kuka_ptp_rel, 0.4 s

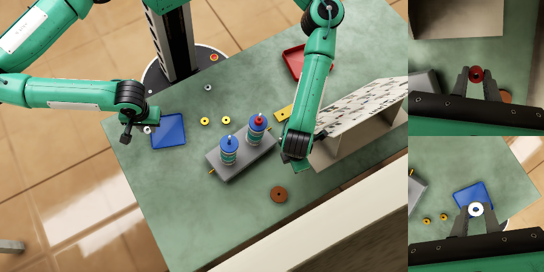R joints 75 73 -83 130 -99 86 -89, 426 -332 207, 0 0 -100, -57 -82 0, 26. L joints 76 4 -96 49 -106 81 -55, 730 43 71, 6 18 -98, 97 -25 1, 25. Torso joints 655. Base. Camera 875 -342 1155, -33 15 -93, 51 86 -5

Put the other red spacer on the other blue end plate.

R: GRIP(0.5)
L: PTP_REL {A1 5.42, A2 1.09, A3 1.74, A4 6.41, A5 2.50, A6 6.16, A7 2.14}
L: GRIP(11.6)
